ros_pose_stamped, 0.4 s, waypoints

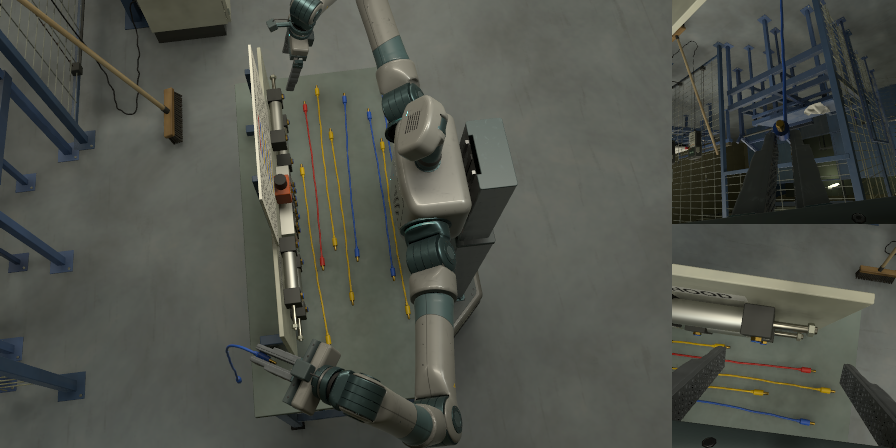R 400 -415 1208, 29 0 -96, 0 -100 0, 128. L 494 495 1487, 75 -46 -48, 52 85 0, 14. Base. Camera 318 730 2715, 0 -38 -93, -99 10 -4
right_pose: {position: {x: 0.4002, y: -0.4150, z: 1.2081}, orientation: {x: -0.989, y: -0.002, z: -0.146, w: 0.001}}
right_gripper: {position: 0.1280}
left_pose: {position: {x: 0.4945, y: 0.4945, z: 1.4869}, orientation: {x: 0.234, y: 0.828, z: -0.138, w: 0.490}}
left_gripper: {position: 0.0144}
base: {forward: 0.0000, left: 0.0000, turn_left: 0.000}

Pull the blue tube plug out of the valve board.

right_pose: {position: {x: 0.4002, y: -0.4152, z: 1.2081}, orientation: {x: -0.989, y: -0.002, z: -0.146, w: 0.001}}
left_pose: {position: {x: 0.4880, y: 0.5224, z: 1.4871}, orientation: {x: 0.160, y: 0.842, z: -0.099, w: 0.505}}
left_gripper: {position: 0.0001}
base: {forward: 0.0002, left: -0.0001, turn_left: 0.000}
